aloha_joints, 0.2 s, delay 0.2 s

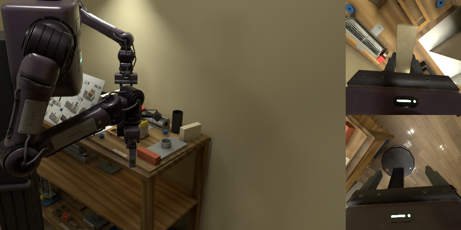R joints -22 8 -24 133 -5 -109 30, 288 -106 188, 0 0 -100, 0 -100 0, 110. L joints 57 95 -84 105 -63 -3 4, 322 483 170, 0 -3 -100, -99 10 0, 32. Torso joints 930. Base. Camera 193 -1067 776, 22 89 -41, 98 -21 6
[0.987, 1.649, -1.461, 1.840, -1.098, -0.056, 0.072, 0.29, -0.386, 0.146, -0.421, 2.315, -0.092, -1.906, 0.530, 1.00, 0.930, 0.000, 0.000, 0.000]

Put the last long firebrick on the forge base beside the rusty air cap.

[1.013, 1.703, -1.451, 1.591, -1.142, 0.086, -0.432, 0.00, -0.388, 0.146, -0.420, 2.316, -0.092, -1.905, 0.529, 1.00, 0.930, 0.000, 0.000, 0.000]
